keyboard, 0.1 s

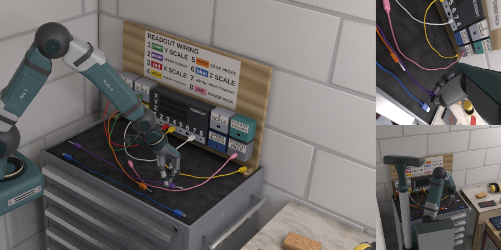R 12 1035 1510, 13 90 -42, 66 24 71, 2, tips 13 27 126, 19 47 120, 5 40 64. Base. Camera 1118, 3 48 88, 100 -6 0

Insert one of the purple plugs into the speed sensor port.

> a1 r5 k1 q1 x2
